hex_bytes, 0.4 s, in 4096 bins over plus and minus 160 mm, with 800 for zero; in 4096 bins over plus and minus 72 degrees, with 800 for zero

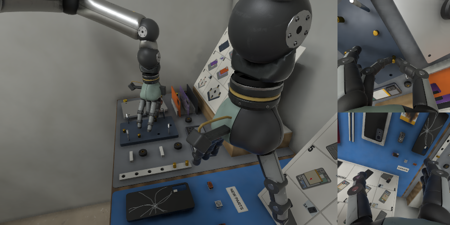R 99 271 225, 0 100 0, -57 0 82, 126, tips 0 -75 145, 23 74 147, 0 74 147, -23 74 147. L -75 423 666, 0 100 0, 42 0 91, 4, tips 0 12 144, 23 -78 145, 0 -10 146, -23 -86 142. Base. Camera 464, -3 53 85, 100 5 0

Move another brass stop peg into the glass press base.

8008008008008008000008008008008008008008008008008008008007FA7F4844800800800FFF800800800800800800800800800800800800800800800
